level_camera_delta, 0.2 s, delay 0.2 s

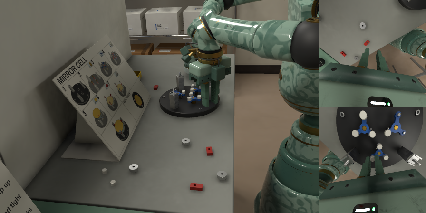R 117 526 1128, 0 100 0, -87 0 50, 13. L 109 432 815, 0 100 0, 85 0 53, 22. Base. Camera 587, -4 48 88, 100 8 0

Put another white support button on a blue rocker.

R500503499500500500487 L500500500 B500500500
